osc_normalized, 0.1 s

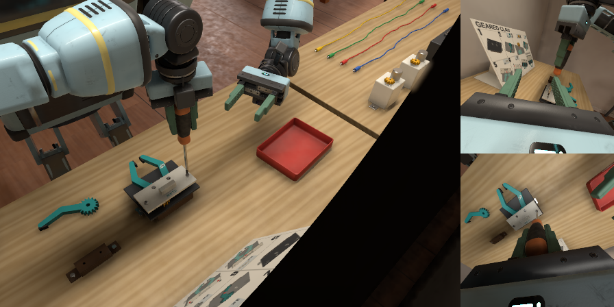R 378 123 213, 0 0 -100, 26 96 0, 29. L 396 261 197, 42 -91 0, -91 -42 -1, 60. Base. Camera 838 -115 688, -53 42 -74, 60 80 2

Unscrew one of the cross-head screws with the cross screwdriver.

[0.003, -0.007, 0.000, 0.004, 0.005, -0.323, 1.00, 0.000, 0.000, 0.000, 0.000, 0.000, 0.000, -0.10, 0.000, 0.000, 0.000]
